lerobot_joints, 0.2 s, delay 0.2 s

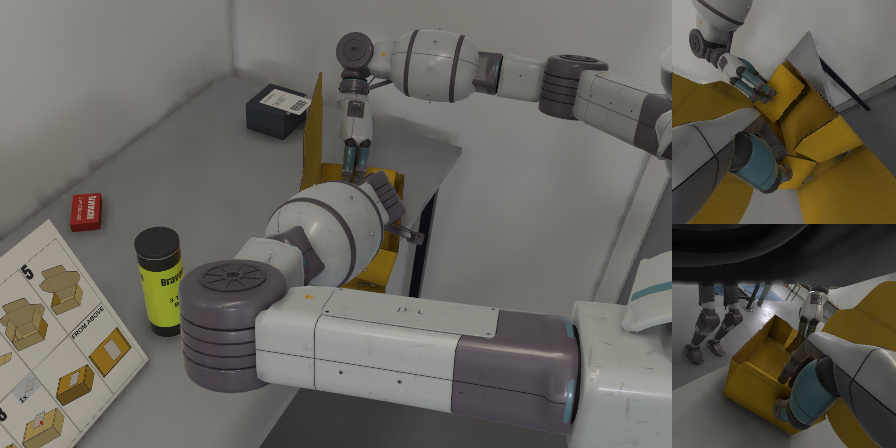R joints 84 51 -61 66 -65 96 80, 718 -388 890, -5 13 -99, -37 92 14, 28, tips 21 33 152, 29 79 154, 6 83 154. L joints 109 18 -108 107 36 -54 40, 659 -166 876, 35 17 -92, -44 90 -1, 0, tips 22 -49 152, 29 -66 154, 7 -64 154. Torso joints 472. Base. Camera 205 752 1810, 33 -69 -65, -88 -47 4
{"right_j1.pos": 83.7, "right_j2.pos": 51.0, "right_j3.pos": -60.7, "right_j4.pos": 66.0, "right_j5.pos": -64.5, "right_j6.pos": 95.6, "right_j7.pos": 79.8, "right_grip.pos": 23, "right_thumb_x.pos": 21.4, "right_thumb_y.pos": 32.7, "right_thumb_z.pos": 152.0, "right_index_x.pos": 29.4, "right_index_y.pos": 78.9, "right_index_z.pos": 153.7, "right_middle_x.pos": 5.9, "right_middle_y.pos": 82.9, "right_middle_z.pos": 153.8, "left_j1.pos": 108.5, "left_j2.pos": 18.5, "left_j3.pos": -107.7, "left_j4.pos": 107.5, "left_j5.pos": 35.6, "left_j6.pos": -54.0, "left_j7.pos": 40.3, "left_grip.pos": 0, "left_thumb_x.pos": 22.3, "left_thumb_y.pos": -48.8, "left_thumb_z.pos": 152.1, "left_index_x.pos": 28.7, "left_index_y.pos": -66.3, "left_index_z.pos": 154.1, "left_middle_x.pos": 6.9, "left_middle_y.pos": -64.0, "left_middle_z.pos": 153.9, "t1.pos": 472.4, "forward.pos": 0.0, "left.pos": 0.0, "turn_left.pos": 0.0}

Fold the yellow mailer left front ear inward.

{"right_j1.pos": 84.0, "right_j2.pos": 51.1, "right_j3.pos": -60.5, "right_j4.pos": 65.9, "right_j5.pos": -64.3, "right_j6.pos": 96.1, "right_j7.pos": 80.0, "right_grip.pos": 22, "right_thumb_x.pos": 22.0, "right_thumb_y.pos": 32.7, "right_thumb_z.pos": 152.6, "right_index_x.pos": 29.4, "right_index_y.pos": 76.7, "right_index_z.pos": 154.4, "right_middle_x.pos": 5.9, "right_middle_y.pos": 81.2, "right_middle_z.pos": 154.2, "left_j1.pos": 108.5, "left_j2.pos": 18.4, "left_j3.pos": -107.7, "left_j4.pos": 107.4, "left_j5.pos": 35.5, "left_j6.pos": -54.0, "left_j7.pos": 40.3, "left_grip.pos": 0, "left_thumb_x.pos": 26.7, "left_thumb_y.pos": -83.3, "left_thumb_z.pos": 134.9, "left_index_x.pos": 28.9, "left_index_y.pos": -42.4, "left_index_z.pos": 142.2, "left_middle_x.pos": 6.9, "left_middle_y.pos": -52.7, "left_middle_z.pos": 147.4, "t1.pos": 472.2, "forward.pos": 0.0, "left.pos": -0.1, "turn_left.pos": 0.0}
